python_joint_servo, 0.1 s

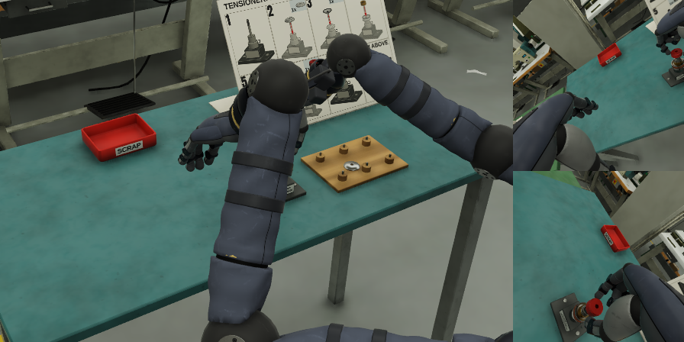R joints 78 2 -41 59 42 -86 12, 700 0 113, -1 0 -100, 90 44 -1, 17, tips 15 24 125, 15 69 126, 7 43 74, -10 40 66, -22 39 59. L joints 81 37 -34 100 55 -115 37, 562 241 228, 0 0 -100, -100 0 0, 96, tips 15 12 123, 21 -106 124, 4 -106 125, -13 -107 122, -28 -104 102. Torso joints 549. Base. Camera -95 804 852, 60 -56 -58, -67 -74 3
right.servo_j([1.368, 0.033, -0.721, 1.028, 0.730, -1.493, 0.210])
right.gripper.move(0.017)
right.move_thumb(0.015, 0.024, 0.125)
right.move_index(0.015, 0.069, 0.126)
right.move_middle(0.007, 0.043, 0.074)
right.move_ring(-0.010, 0.040, 0.066)
right.move_little(-0.022, 0.039, 0.059)
left.servo_j([1.412, 0.641, -0.593, 1.738, 0.968, -2.011, 0.642])
left.gripper.move(0.096)
left.move_thumb(0.015, 0.012, 0.123)
left.move_index(0.021, -0.106, 0.124)
left.move_middle(0.004, -0.106, 0.125)
left.move_ring(-0.013, -0.107, 0.122)
left.move_little(-0.028, -0.104, 0.102)
torso.move(0.549)
base.move(0.000, 0.000, 0.000)

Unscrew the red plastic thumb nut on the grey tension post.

right.servo_j([1.373, 0.002, -0.764, 1.053, 0.574, -1.564, 0.497])
right.move_thumb(0.015, 0.025, 0.124)
right.move_little(-0.021, 0.039, 0.059)
